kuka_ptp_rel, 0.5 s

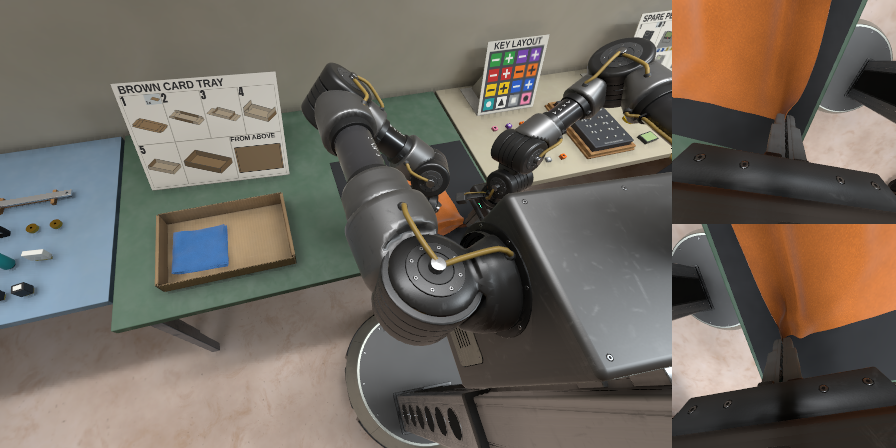R joints 86 9 -125 121 -61 -23 102, 351 -110 821, 3 1 -100, 99 10 3, 1. L joints 85 8 -126 127 -64 -27 123, 321 125 823, 4 1 -100, -99 -13 -4, 1. Torso joints 779. Base. Camera -16 389 1606, 47 -12 -88, -18 -98 4

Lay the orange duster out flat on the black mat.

R: PTP_REL {A1 0.25, A2 -0.01, A3 0.17, A4 0.27, A5 -0.18, A6 0.17, A7 0.28}
R: GRIP(0.7)
L: PTP_REL {A1 0.21, A2 -0.04, A3 0.18, A4 0.21, A5 -0.18, A6 0.19, A7 0.27}
L: GRIP(0.0)
